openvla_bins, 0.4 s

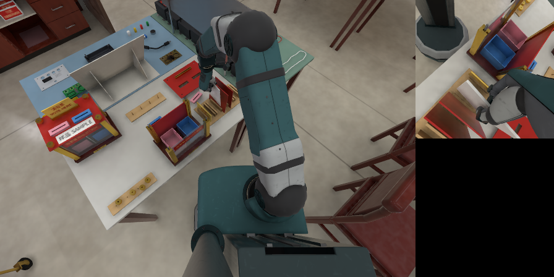R 29 -256 887, 45 -4 89, -60 73 34, 0, tips 15 45 121, 20 40 67, 6 41 64. Base. Head 0 66. Camera 1717, 0 -41 -91

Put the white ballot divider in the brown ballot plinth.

119 104 58 128 127 127 0 128 128 128 128 128 128 128 128 128 128 128 128 128 128
